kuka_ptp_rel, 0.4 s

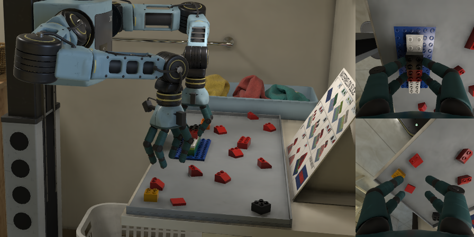R joints 36 87 -45 127 83 -84 -11, 361 -340 100, 0 0 -100, 64 77 0, 42, tips 18 -30 131, 19 29 131, -19 30 131, -19 -29 131. L joints 93 23 -107 109 -93 74 85, 383 30 66, 0 0 -100, 100 -2 0, 24, tips 18 19 129, 19 -21 130, -19 -21 130, -19 20 130. Torso joints 681. Base. Camera 552 -1675 559, -12 96 -26, 99 13 3

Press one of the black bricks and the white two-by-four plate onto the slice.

R: PTP_REL {A1 -0.02, A2 0.05, A3 -0.02, A4 -0.01, A5 0.02, A6 0.07, A7 -0.04}
R: GRIP(42.4)
L: PTP_REL {A1 -0.28, A2 -1.54, A3 0.34, A4 -1.20, A5 0.16, A6 0.20, A7 0.35}
L: GRIP(8.9)
